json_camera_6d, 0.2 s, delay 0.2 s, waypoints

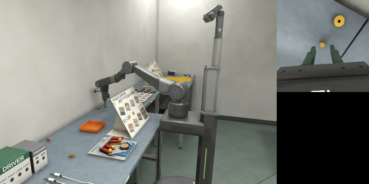R -309 131 1957, 1 97 24, -16 -23 96, 39. Base. Camera 644, 0 -97 -24
{"arm": {"position": [-0.309, 0.131, 1.957], "rotation": [-0.987, 0.043, -0.155, -0.161, -0.232, 0.959], "gripper": 0.039}, "base": [0.000, 0.000, 0.000]}

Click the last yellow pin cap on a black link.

{"arm": {"position": [-0.309, 0.140, 1.958], "rotation": [-0.987, 0.041, -0.155, -0.160, -0.234, 0.959], "gripper": 0.039}, "base": [0.000, 0.000, 0.000]}
